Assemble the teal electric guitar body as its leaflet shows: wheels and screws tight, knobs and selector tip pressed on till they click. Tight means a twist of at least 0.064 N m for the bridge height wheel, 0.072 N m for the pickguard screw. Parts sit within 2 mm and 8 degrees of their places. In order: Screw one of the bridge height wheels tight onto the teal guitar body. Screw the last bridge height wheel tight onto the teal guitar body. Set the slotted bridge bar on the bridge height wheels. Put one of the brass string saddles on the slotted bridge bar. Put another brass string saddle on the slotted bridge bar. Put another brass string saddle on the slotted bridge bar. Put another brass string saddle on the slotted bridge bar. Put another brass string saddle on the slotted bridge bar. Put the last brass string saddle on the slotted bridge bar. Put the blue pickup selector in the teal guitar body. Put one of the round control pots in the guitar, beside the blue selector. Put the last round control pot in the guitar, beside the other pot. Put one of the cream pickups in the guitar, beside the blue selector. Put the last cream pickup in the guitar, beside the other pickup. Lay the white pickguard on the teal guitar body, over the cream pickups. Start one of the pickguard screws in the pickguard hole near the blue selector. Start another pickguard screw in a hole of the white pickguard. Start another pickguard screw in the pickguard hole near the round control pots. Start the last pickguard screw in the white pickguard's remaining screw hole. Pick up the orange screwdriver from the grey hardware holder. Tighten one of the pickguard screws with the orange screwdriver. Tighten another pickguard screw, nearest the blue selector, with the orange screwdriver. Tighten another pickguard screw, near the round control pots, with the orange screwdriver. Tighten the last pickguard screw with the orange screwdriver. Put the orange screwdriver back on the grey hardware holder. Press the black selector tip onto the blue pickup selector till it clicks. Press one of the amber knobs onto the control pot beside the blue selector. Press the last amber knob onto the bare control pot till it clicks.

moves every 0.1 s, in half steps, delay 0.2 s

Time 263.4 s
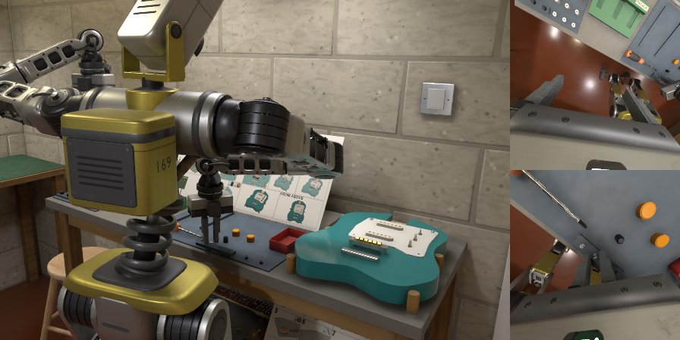C515 R471621519500600500593500536017e541559504 L387547559500600500594500465110e334524522

R500500500500500500483
hold
hold
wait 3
R500470500
R502438501
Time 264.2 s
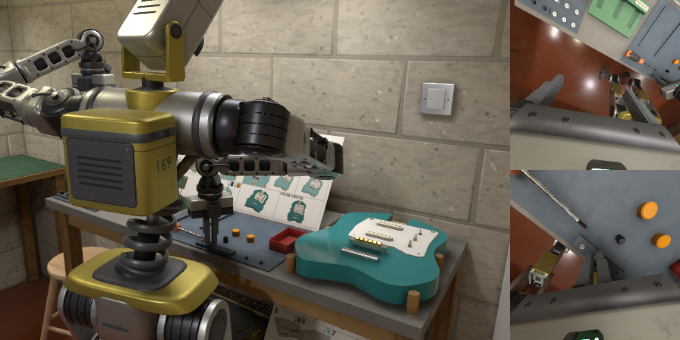C515 R471621519500600500593500536008e541560504 L387547559500600500594500465110e334524522

R505414498
R515408496498496499500
R544430489498480499500
R576458482498462499500
R597482476500454500500
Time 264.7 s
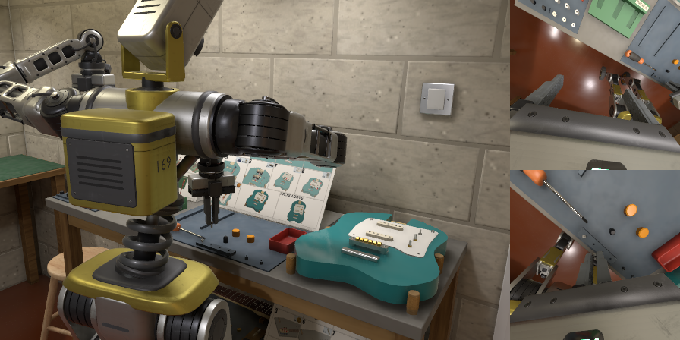C515 R473604519500600501593500537008e544552506 L387547559500600500594500465110e334524522

R604496475500452500500
R604500475498452499500
R602500474498452499500
R602500474500454500500
R601500476500454500500
